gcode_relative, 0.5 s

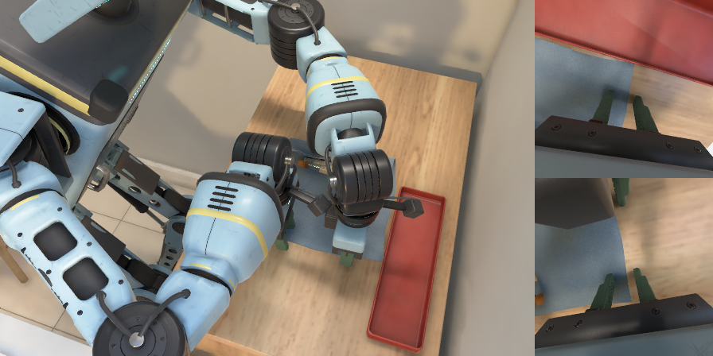R 438 -120 15, 18 3 -98, -1 -100 -3, 34. L 553 -120 15, 4 2 -100, -1 -100 -3, 35. Base. Camera 538 -565 771, -17 58 -79, 96 27 -1

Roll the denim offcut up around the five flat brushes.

T1 G91 G1 X0.7 Y-0.2 Z-3.1
T2 G91 G1 X0.0 Y0.1 Z-4.0
